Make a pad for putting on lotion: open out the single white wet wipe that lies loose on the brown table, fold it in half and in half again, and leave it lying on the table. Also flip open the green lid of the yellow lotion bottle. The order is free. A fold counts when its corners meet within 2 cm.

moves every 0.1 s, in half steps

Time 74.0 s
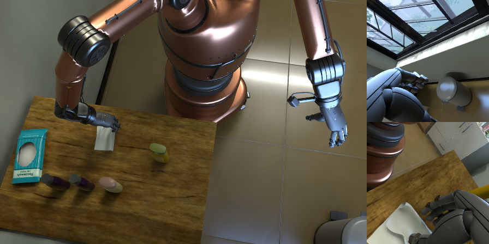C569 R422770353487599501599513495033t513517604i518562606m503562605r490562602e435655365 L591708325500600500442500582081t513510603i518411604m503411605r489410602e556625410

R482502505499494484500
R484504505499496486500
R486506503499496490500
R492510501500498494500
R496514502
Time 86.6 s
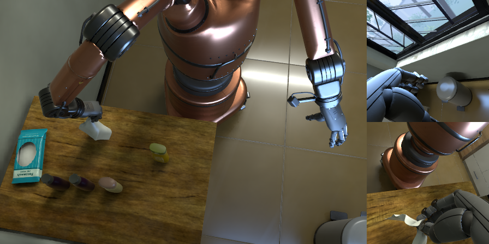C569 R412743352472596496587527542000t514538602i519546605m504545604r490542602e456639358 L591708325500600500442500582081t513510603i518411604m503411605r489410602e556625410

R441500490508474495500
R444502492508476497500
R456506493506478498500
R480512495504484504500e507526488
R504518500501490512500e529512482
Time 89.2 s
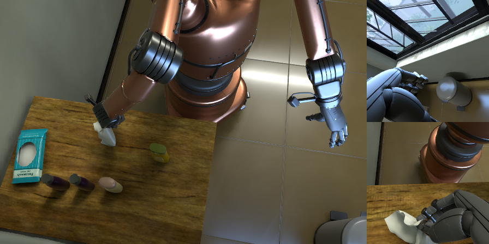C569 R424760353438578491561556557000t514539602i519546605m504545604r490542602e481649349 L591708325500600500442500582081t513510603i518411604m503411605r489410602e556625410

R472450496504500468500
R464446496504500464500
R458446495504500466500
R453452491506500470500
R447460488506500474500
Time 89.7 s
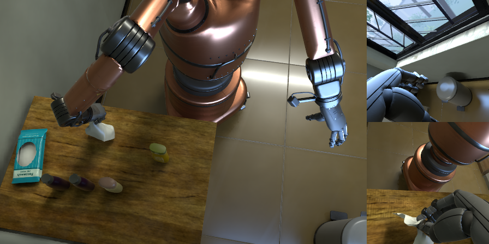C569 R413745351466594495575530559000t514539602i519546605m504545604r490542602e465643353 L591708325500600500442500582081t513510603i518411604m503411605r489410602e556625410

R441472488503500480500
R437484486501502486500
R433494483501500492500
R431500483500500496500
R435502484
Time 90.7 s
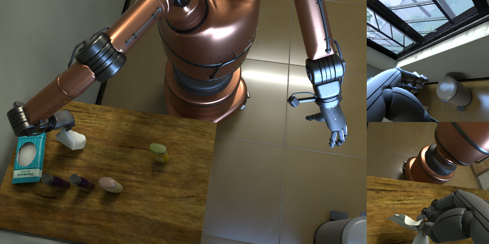C569 R391747345471595496577526558000t514539602i519546605m504545604r490542602e445660357 L591708325500600500442500582081t513510603i518411604m503411605r489410602e556625410

R522518505495508512500
R522516507493512510500
R519514511491518507500
R517510515491522507500
R515508519490526505500
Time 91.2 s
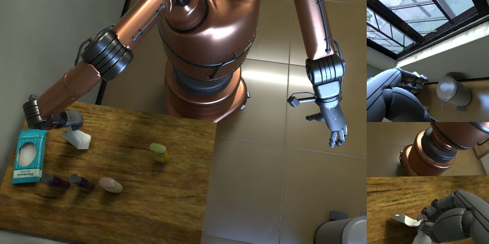C569 R395750347462592495583536543000t514539602i519546605m504545604r490542602e450655355 L591708325500600500442500582081t513510603i518411604m503411605r489410602e556625410

R515508521486530503500e493470512
R512506523484532503500
R510506525486530503500
R509504519490524501500
R505502512494516500500
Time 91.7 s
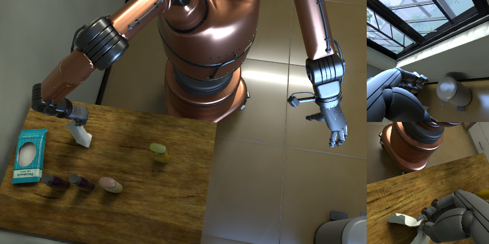C569 R398752353458591494589542516000t514539602i519546605m504545604r490542602e449648358 L591708325500600500442500582081t513510603i518411604m503411605r489410602e556625410

R504502506496508500500
R502500502
hold
hold
hold
R506500500500502502500
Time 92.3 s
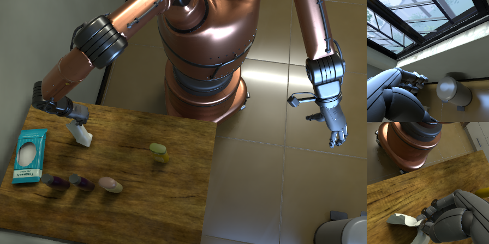C569 R399752353458591494590542513000t514539602i519546605m504545604r490542602e448647359 L591708325500600500442500582081t513510603i518411604m503411605r489410602e556625410

R512502501500502506500
R522504499499502510500
R530506500499504512500
R532506500497504514500
R532508500497504514500
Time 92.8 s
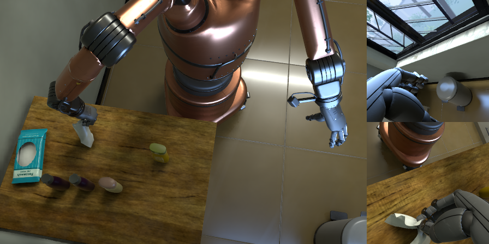C569 R405754353449586494585552510000t514539602i519546605m504545604r490542602e454643357 L591708325500600500442500582081t513510603i518411604m503411605r489410602e556625410

R534510500499504514500
R532512498499504514500
R530516498499504514500
R528518500499504514500
R530520500499504514500
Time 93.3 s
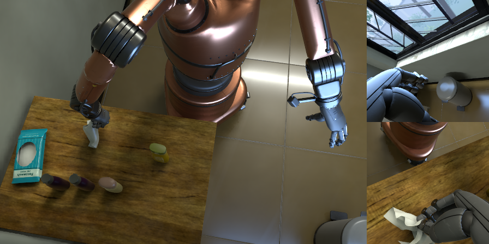C569 R413758353438578496578562506000t514539602i519546605m504545604r490542602e460641356 L591708325500600500442500582081t513510603i518411604m503411605r489410602e556625410

R528520500499504516500
R528520498499504514500
R526518498499504514500
R520516499499502510500
R512510501500502506500
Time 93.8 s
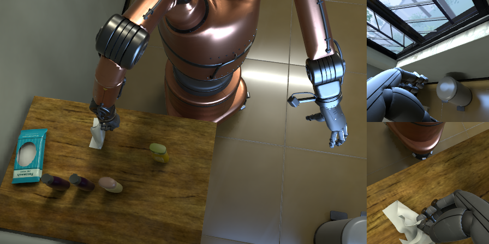C569 R419762352429571497570571504000t514540602i519546605m504545604r490542602e462642355 L591708325500600500442500582081t513510603i518411604m503411605r489410602e556625410

R506504502
hold
hold
hold
R500500500504494502500
R500500502510486505500
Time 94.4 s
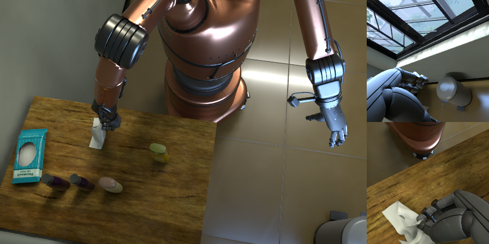C569 R420763353428569497569572505000t514540602i519546605m504545604r490542602e463642354 L591708325500600500442500582081t513510603i518411604m503411605r489410602e556625410

R504500506517478509500
R503500508523472512500
R503500508525468512500
R501498510527466512500
R501498510529464514500
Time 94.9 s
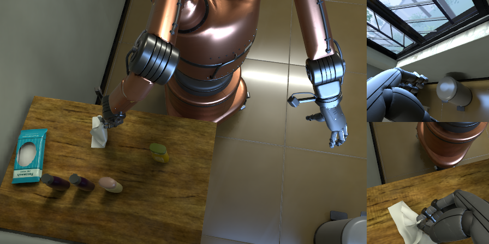C569 R420763355423564491556574537000t514540602i519545605m504545604r490542602e481651348 L591708325500600500442500582081t513510603i518411604m503411605r489410602e556625410

R501500510529464514500
R503502510527468516500
R503502510529470516500
R503502510529470518500
R501502510529470522500
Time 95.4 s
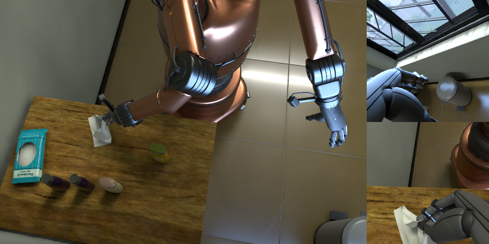C569 R421763357419557483532566568000t513540602i519545605m504545604r490542602e503667347 L591708325500600500442500582081t513510603i518411604m503411605r489410602e556625410

R501502510528472524500
R503502508528472524500
R503504508529474522500
R501504510527476520500
R499502508521480517500
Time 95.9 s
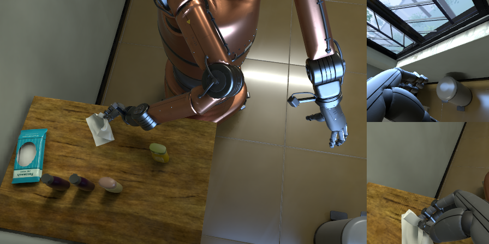C569 R421764359414544474497546589000t513541601i519545604m504545604r490542602e523690356 L591708325500600500442500582081t513510603i518411604m503411605r489410602e556625410

R502500506513486513500
R502500502508492507500
R500500502
hold
hold
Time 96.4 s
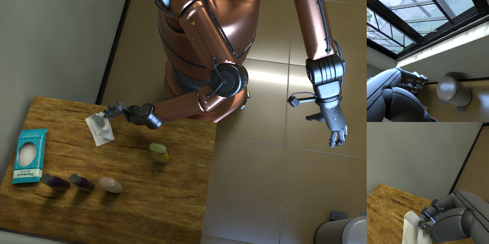C569 R421764360413540471488540591000t513541601i519545604m504545604r490542602e528696361 L591708325500600500442500582081t513510603i518411604m503411605r489410602e556625410

hold
hold
R504502500496502498500
R508504501494506496500
R514506503490508493500
R520510505487510491500
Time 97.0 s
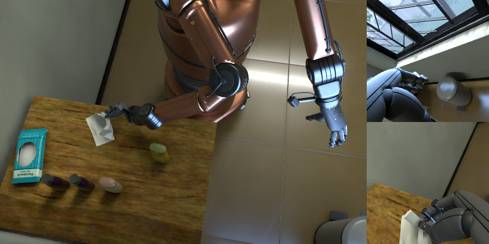C569 R423765360413542472493544589000t513541601i519545604m504545604r490542602e527693359 L591708325500600500442500582081t513510603i518411604m503411605r489410602e556625410

R524510504485512491500
R522510503483516491500e485460481
R522512501483518487500e472452474
R520512501481520483500e468448474
R520510501481520483500e458446473
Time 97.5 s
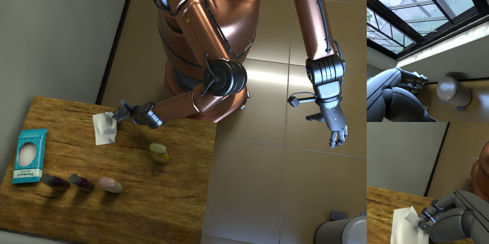C569 R429768361415548478511558581000t513541601i519545604m504545604r490542602e522682354 L591708325500600500442500582081t513510603i518411604m503411605r489410602e556625410

R518510501483520483500e454450475
R514508499485516485500
R510504499491512489500
R506502500494506496500
hold
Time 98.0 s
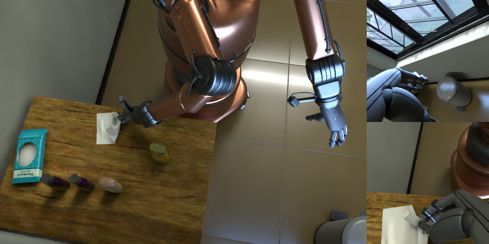C569 R433770361418554483528564572000t513541601i519545604m504545604r490542602e514673350 L591708325500600500442500582081t513510603i518411604m503411605r489410602e556625410

hold
hold
hold
hold
R502500496496506496500
R506502494492512493500
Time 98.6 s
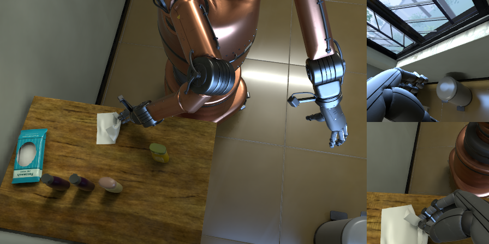C569 R433771360418556484531565569000t513541601i519545604m504545604r490542602e512672349 L591708325500600500442500582081t513510603i518411604m503411605r489410602e556625410

R511504491487520489500
R515504489481526487500
R515504487479530485500
R515506487479530483500
R513506487481528479500
